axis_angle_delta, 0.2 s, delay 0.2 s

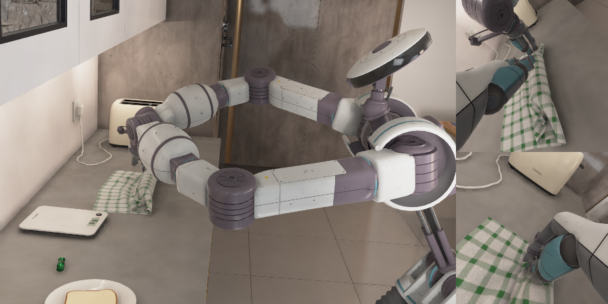R 852 -404 25, 0 0 -100, -2 -100 0, 0, tips 21 58 149, 32 68 154, 6 67 153. L 818 -111 86, 2 -4 -100, -29 96 -5, 36, tips 72 -128 92, 37 -178 119, 6 -190 126. Camera 523 1632 726, 2 -96 -28, -100 -4 7

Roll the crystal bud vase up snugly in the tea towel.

right position: 0.0 0.0 0.0; thumb: 0.3 1.5 -0.6; index: -0.2 -1.6 -0.7; middle: 0.0 -0.5 -0.3
left position: -2.4 -1.1 -0.9; rotation: -0.35 -0.18 0.92 9.5; thumb: 0.0 0.0 0.0; index: 0.0 0.0 0.0; middle: 0.0 0.1 0.0
